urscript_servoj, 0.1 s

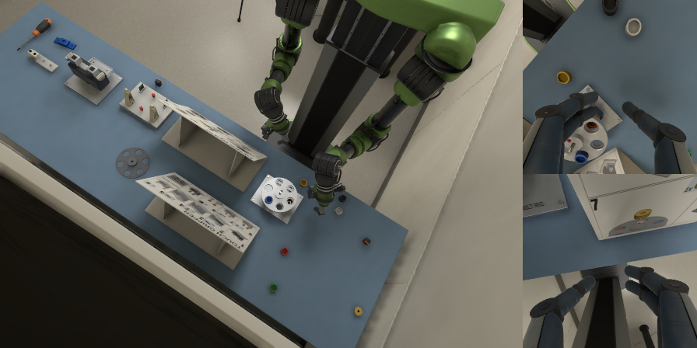R joints -14 -25 140 38 -98 120, 286 -101 91, 0 0 -100, -9 -100 0, 41, tips 0 -29 146, 12 29 146, -12 29 146. L joints -17 -4 127 -35 -99 -131, 440 175 116, 0 -1 -100, 71 71 0, 34, tips 0 26 146, 12 -24 147, -12 -25 146. Torso joints 639. Base. Camera 904 68 1328, -34 -10 -93, -54 84 11
servoj([-0.2415, -0.4292, 2.4354, 0.6614, -1.7053, 2.0917]) # right
rq_move(173) # right
set_thumb([0.000, -0.029, 0.146]) # right
set_index([0.012, 0.029, 0.146]) # right
set_middle([-0.012, 0.029, 0.146]) # right
servoj([-0.2957, -0.0619, 2.2089, -0.6060, -1.7337, -2.2890]) # left
rq_move(187) # left
set_thumb([0.000, 0.026, 0.146]) # left
set_index([0.012, -0.024, 0.147]) # left
set_middle([-0.012, -0.025, 0.146]) # left
set_torso([0.639])
set_base([0.000, 0.000, 0.0000])

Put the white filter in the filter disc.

servoj([-0.2424, -0.4293, 2.4357, 0.6604, -1.7050, 2.0920]) # right
rq_move(172) # right
set_thumb([0.000, -0.030, 0.145]) # right
set_index([0.012, 0.028, 0.147]) # right
set_middle([-0.012, 0.028, 0.147]) # right
servoj([-0.1347, -0.1819, 2.2917, -0.5942, -1.6820, -2.2984]) # left
set_thumb([0.000, 0.027, 0.146]) # left
set_index([0.012, -0.024, 0.146]) # left
set_base([0.000, 0.000, 0.0001])
